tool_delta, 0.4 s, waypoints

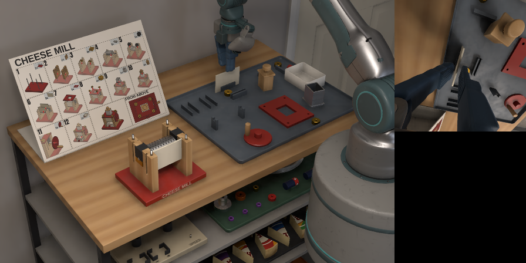R 111 1076 1827, 0 100 0, 59 0 -80, 15. Base. Camera 1165, 0 59 81, 100 -1 0

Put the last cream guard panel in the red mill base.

R501497532501500500500 B500500500
